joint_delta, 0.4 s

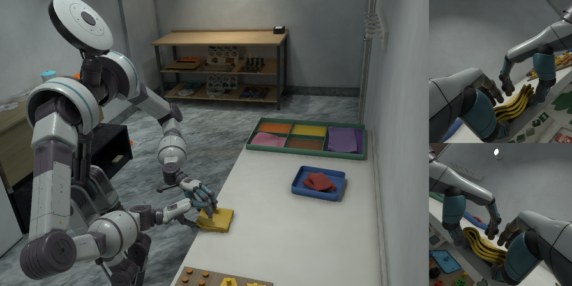R joints 41 57 -89 126 -64 -56 107, 465 -84 34, 65 27 -71, 65 27 71, 47, tips 22 27 153, 30 92 154, 6 96 154. L joints 33 48 -77 123 -61 -42 96, 468 -11 33, 60 -37 -71, -60 38 -71, 45, tips 22 -27 152, 30 -91 154, 6 -95 154. Torso joints 530. Base. Camera 842 -1306 1024, -21 87 -45, 98 20 -7

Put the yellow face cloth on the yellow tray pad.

R503505504504505504499495t500500500i500496500m500493500 L504503503504509502496499t500500501i500503500m500505500 B500500500
